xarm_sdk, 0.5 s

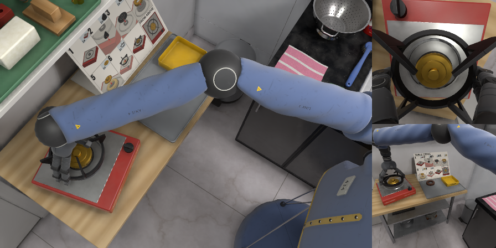R 956 169 113, -1 0 -100, -9 100 0, 152, tips 0 -101 170, 15 99 173, -15 98 172. Base. Camera 501 388 1262, 14 -38 -91, -90 -43 4
arm.set_servo_cartesian([956.4, 168.7, 112.8, -179.9, -0.6, -174.8])
arm.set_gripper_position(850)
arm.move_thumb(0.0, -100.8, 170.0)
arm.move_index(15.2, 98.7, 172.6)
arm.move_middle(-15.2, 98.2, 172.3)
base.move(0.0, 0.0, 0.0)

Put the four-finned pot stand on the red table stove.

arm.set_servo_cartesian([955.8, 170.7, 98.9, -180.1, -0.3, -174.7])
arm.move_thumb(0.0, -85.2, 176.5)
arm.move_index(15.2, 85.4, 178.2)
arm.move_middle(-15.2, 87.1, 176.9)
base.move(-0.2, -0.1, 0.0)
